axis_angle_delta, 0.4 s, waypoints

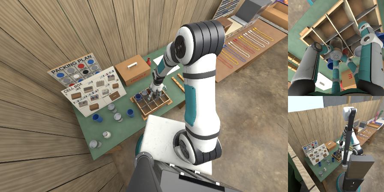R 439 209 141, 0 0 -100, 68 73 0, 27, tips 0 -26 146, 89 -29 145, 11 17 147, -11 15 147, -89 -29 145. Base. Camera 2 203 965, 41 10 -90, 24 -97 0

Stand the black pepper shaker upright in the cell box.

position: 0.0 0.1 -0.9; rotation: 0.42 -0.91 -0.04 0.1; gripper: 1.2; thumb: -0.1 1.3 -0.6; index: 0.0 0.0 0.0; middle: -0.7 -1.2 -0.7; ring: 0.6 -0.6 -0.4; little: 0.0 0.0 0.0
